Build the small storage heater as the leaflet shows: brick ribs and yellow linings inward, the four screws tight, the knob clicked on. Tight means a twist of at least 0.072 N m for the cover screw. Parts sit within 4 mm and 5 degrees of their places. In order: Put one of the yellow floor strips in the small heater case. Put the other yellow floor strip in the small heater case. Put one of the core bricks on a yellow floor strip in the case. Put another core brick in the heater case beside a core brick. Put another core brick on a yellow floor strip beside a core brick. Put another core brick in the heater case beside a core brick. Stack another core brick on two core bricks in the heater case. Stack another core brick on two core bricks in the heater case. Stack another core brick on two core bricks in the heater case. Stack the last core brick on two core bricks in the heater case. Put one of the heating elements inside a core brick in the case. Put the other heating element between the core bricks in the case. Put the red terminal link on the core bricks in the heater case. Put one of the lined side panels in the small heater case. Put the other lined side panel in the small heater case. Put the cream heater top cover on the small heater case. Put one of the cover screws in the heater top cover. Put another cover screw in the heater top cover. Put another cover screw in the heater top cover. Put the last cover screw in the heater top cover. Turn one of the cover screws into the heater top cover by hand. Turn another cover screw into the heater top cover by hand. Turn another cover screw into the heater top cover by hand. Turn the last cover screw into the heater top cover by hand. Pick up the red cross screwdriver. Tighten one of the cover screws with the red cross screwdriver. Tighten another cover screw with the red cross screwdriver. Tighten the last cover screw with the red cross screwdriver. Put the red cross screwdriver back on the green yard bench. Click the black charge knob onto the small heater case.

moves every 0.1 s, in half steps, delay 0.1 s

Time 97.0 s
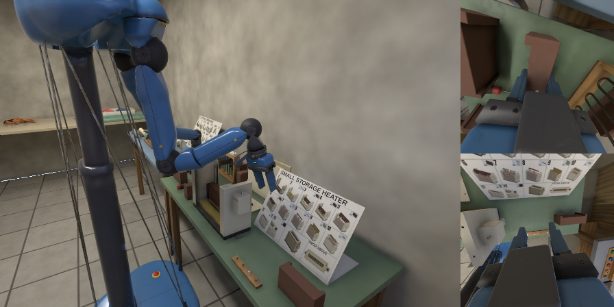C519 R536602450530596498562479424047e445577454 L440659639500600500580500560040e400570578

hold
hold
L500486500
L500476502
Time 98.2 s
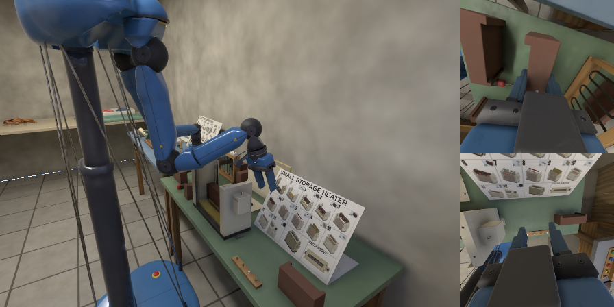C519 R536602451529596498562479424047e445577454 L441649639500600500580500560040e398571574

L511480492500510500500
L525472483500524500500
L546464473500542500500
L562458462500556500500
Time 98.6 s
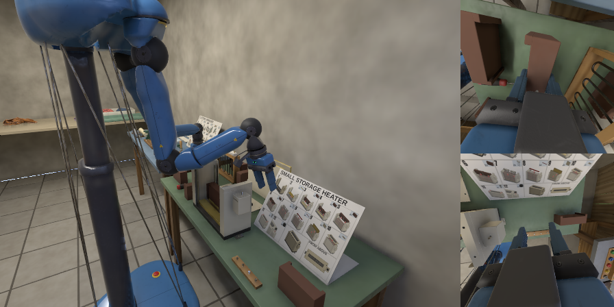C519 R536602451530596498562479424047e445577454 L444647637499600500587500549040e398571574

L569454454500562498500
L567454448500564498500
L565456445500566500500
L562454441500566500500
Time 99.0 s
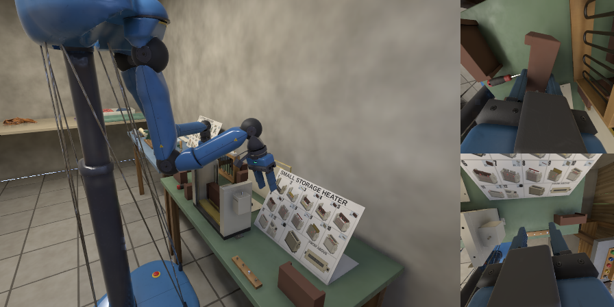C519 R536602451529596498562479424047e445577454 L460640627500600500600500502040e403571571

L557454438500564500500
L555454436500564500500
L552454433500564498500
L552452431500564498500
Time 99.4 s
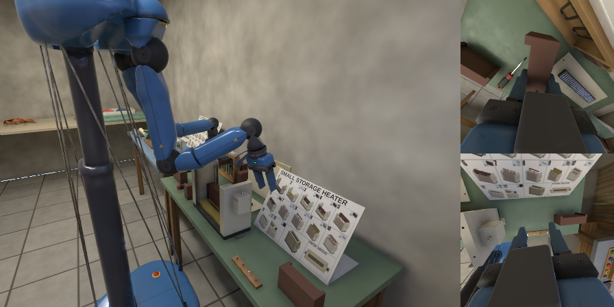C519 R536602451529596498562479424047e445577454 L472633613500600500588500452040e407571567

L545454428500566500500
L543454427500566500500
L540454423500564500500
L540454423500564498500
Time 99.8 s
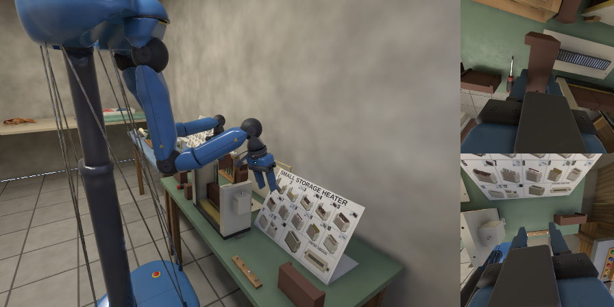C519 R536602451529596498562479424047e445577454 L483626597500600500553500415040e410571562

L542456423500564498500
L550456423500564500500
L559458425500564500500
L570460428500564498500
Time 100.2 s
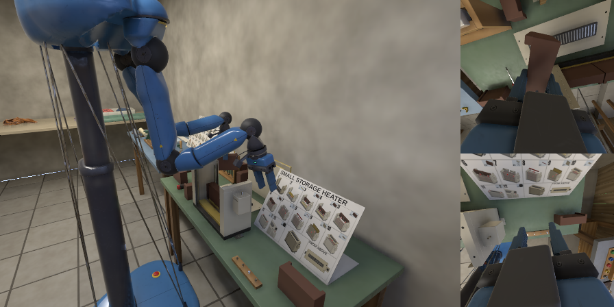C519 R536602450529596498562479424047e445577454 L493619580499600500505500400040e416569558

L579460432500560498500
L584460437500554500500
L584458439500550500500
L579456436500548498500
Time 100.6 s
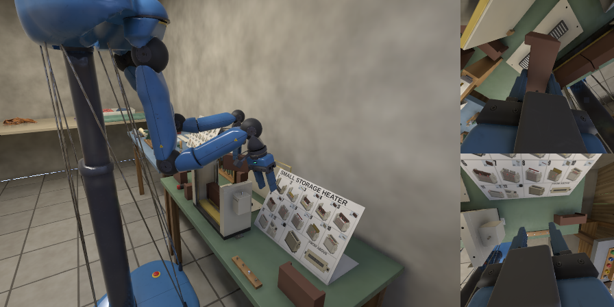C519 R536602450529596498562479424047e445577454 L511614565499600500461499408040e430562554

L574450431500548498500
L570446428500548498500
L563444425500546498500
L553444427500542498500
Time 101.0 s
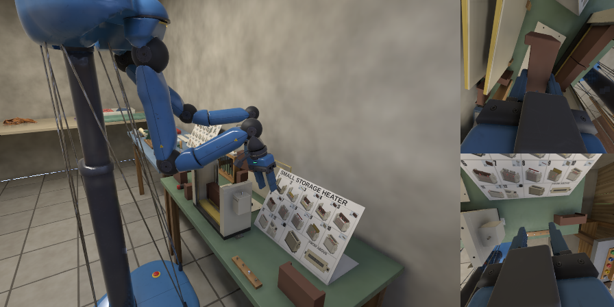C519 R536602450529596498562479424047e445577454 L527607550500600499429499429040e446549549

L538450442500532498500
L521462461500520498500
L507474482500510500500
hold
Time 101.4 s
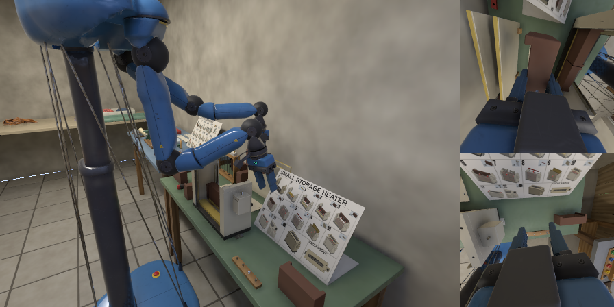C519 R536602450529596498562480424047e445577454 L535601539500600499416500446040e454538543

hold
hold
hold
hold
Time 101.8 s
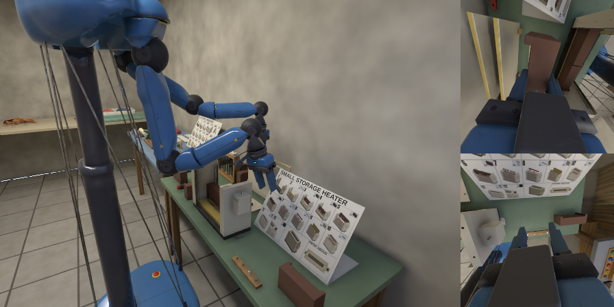C519 R536602451529596498562479424047e445577454 L535601539500600499415499447040e455537542

L497484496
L495482497
hold
hold
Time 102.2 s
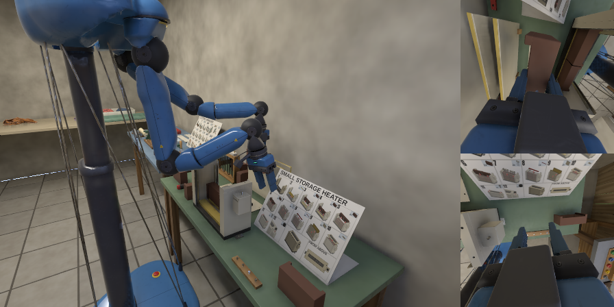C519 R536602450529596498562480424047e445577454 L535600538500600499415499447040e455537542

hold
B496499500
B486495500
B472491500
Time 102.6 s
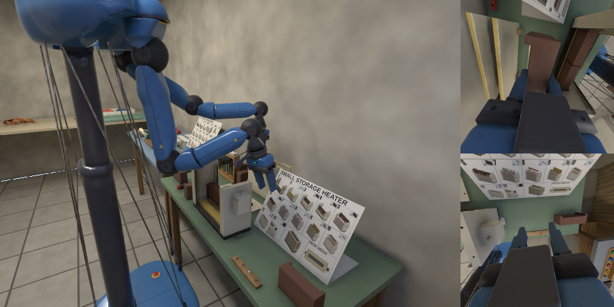C519 R536603450529596498562479425047e445577454 L534601538499600499415499447040e454537542

B461488500
B456487500
B458487501
B466490501
